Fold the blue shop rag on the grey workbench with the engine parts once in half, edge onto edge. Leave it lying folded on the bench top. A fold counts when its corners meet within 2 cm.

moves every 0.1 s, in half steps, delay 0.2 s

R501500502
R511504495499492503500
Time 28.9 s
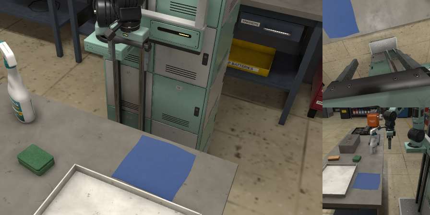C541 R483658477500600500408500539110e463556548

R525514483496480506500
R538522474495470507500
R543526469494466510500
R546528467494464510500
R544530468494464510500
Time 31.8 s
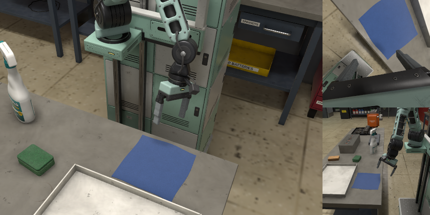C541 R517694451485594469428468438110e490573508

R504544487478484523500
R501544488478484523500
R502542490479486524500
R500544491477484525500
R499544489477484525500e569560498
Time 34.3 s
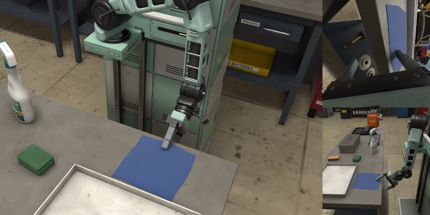C541 R517723443464557426476418449110e529607505

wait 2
R505500509
R510502520
R514502527
R513502529
R513502529
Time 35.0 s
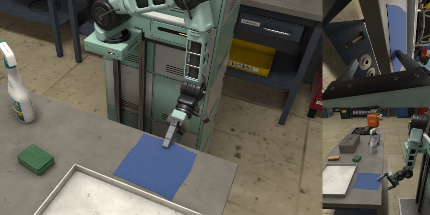C541 R518723446464557426476418449110e530607507

R515502528
R511502521
hold
hold
hold
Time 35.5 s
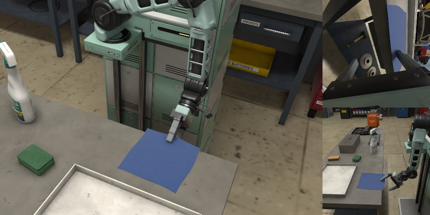C541 R521723452464557426476418449110e532607509

R498480496496500502475
R495460491491502505460e487480500
R494448488488502506460e477476489
R491448487486500507460e475478486
R492460488489500505460e482482491
R495474491
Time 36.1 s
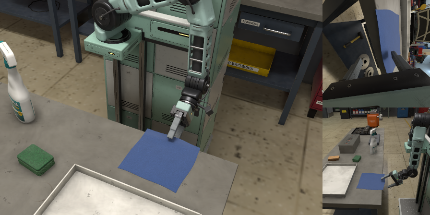C541 R520716450462550423478414455059e528602508

R497488495
hold
hold
R501500502500500500470
hold
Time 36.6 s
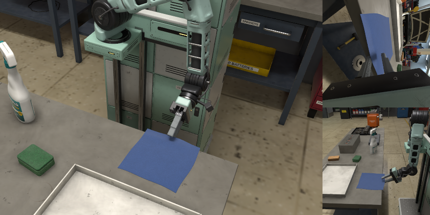C541 R519711448461547421479412458030e527601508

hold
hold
hold
hold
R500492500510498493500
R499482498519498488500
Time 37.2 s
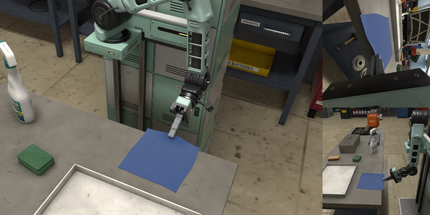C541 R519711448461547421480412458002e527601508

R497472495528500485500
R495470491533500485500
R492468484536500482500
R490472480536500482500
R487476475536500482500
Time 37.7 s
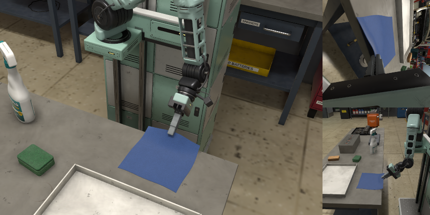C541 R518705446468568434470427438002e512586506

R485478472537500484500
R484482468536500482500
R482486464536500482500
R480488461534498483500
R480492456535498484500
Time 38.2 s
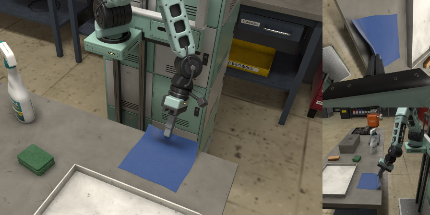C541 R514700438481589460461455420002e491579500

R478496453537498484500
R475500452536500482500
R474504448536500482500
R473512447532498484500
R468526438523498488500
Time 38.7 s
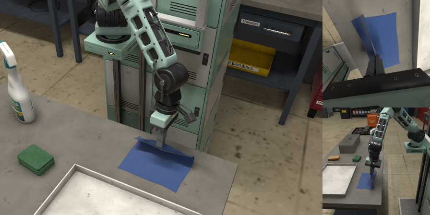C541 R508699425495599490457489411002e468589483

R469536435511500495500
R474540444
R480534461
R489522479
hold
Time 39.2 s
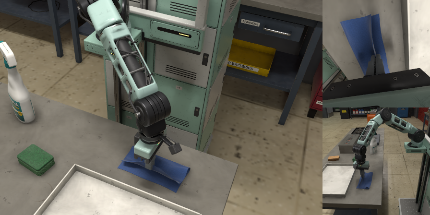C541 R501708410501600501457501410002e462605472

R501498502
hold
hold
hold
R497498495500500500540
R494498488500500500540
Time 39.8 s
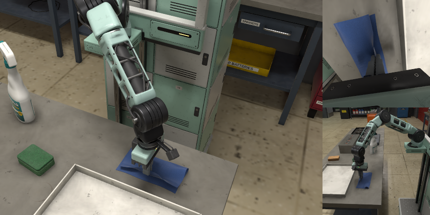C541 R501709409500600500457500410002e462606471

R490498480500500500540
R490490480500500500540
R491464491
R494436510500500500540
R493414535500500500540
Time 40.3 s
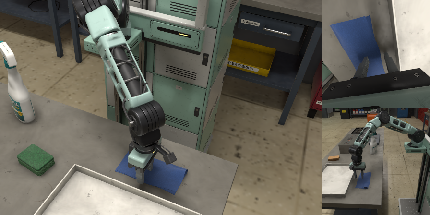C541 R498706405500600501457501410044e461607470

R488410556500500500537
R485412573e471416562
R488420578
R490436573
R491450561
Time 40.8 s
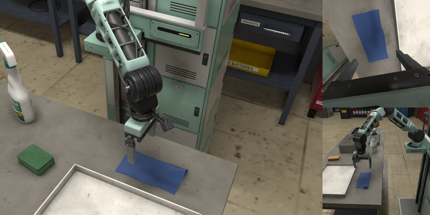C541 R495685419501600500457500410110e455588484

R494474537
R498490514
R502498504
hold
hold
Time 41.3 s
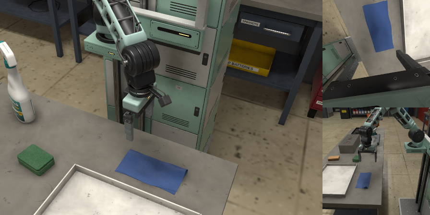C541 R494678427501600500457501410110e454580492

hold
hold
hold
hold
hold
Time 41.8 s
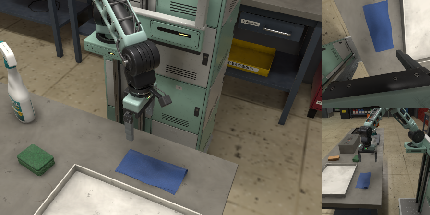C541 R494678427501600500457501410110e454580491

hold
hold
hold
hold
hold
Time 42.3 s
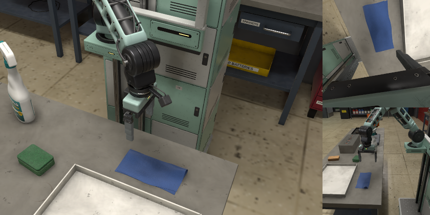C541 R494678427501600501457501410110e454580491

done
